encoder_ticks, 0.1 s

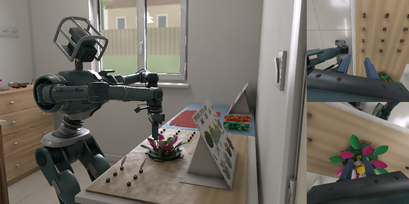R joints 96 6 -99 80 -83 83 34, 463 39 108, 0 0 -100, -63 77 0, 31. L joints 130 83 -122 136 -81 92 138, 300 310 158, 0 0 -100, 100 -7 0, 41. Torso joints 329. Base. Camera 1065 -1068 496, -48 86 -17, 88 48 0
3135,2113,923,2959,1103,2992,2435,31,3531,2987,656,3595,1123,3093,3621,41,329,0,0,2048

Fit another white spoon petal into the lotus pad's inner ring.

3131,2115,924,2956,1105,2990,2426,26,3531,2986,656,3595,1124,3093,3621,41,329,0,0,2048
